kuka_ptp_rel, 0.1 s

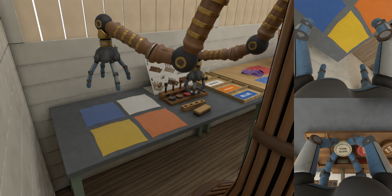R joints -5 17 -2 61 1 -77 -38, 646 -182 40, 1 0 -100, 72 70 1, 49, tips 0 -33 179, 33 0 179, 0 36 179, -35 -1 179. L joints 25 16 7 99 -2 -114 57, 558 526 298, 0 0 -100, 0 -100 0, 195, tips 0 110 179, 110 0 179, 0 -110 179, -110 0 179. Torso joints 693. Base. Camera -364 844 640, 78 -46 -42, -51 -86 -1

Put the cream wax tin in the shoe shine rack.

R: PTP_REL {A1 0.01, A2 -0.14, A3 0.00, A4 0.25, A5 -0.01, A6 -0.11, A7 -0.01}
R: GRIP(34.0)
R: SET_thumb({thumb_x 0.0, thumb_y -1.8, thumb_z 1.5})
R: SET_index({index_x 3.0, index_y 0.7, index_z 2.0})
R: SET_middle({middle_x -0.1, middle_y 3.2, middle_z 2.0})
R: SET_ring({ring_x -3.0, ring_y 0.6, ring_z 1.1})
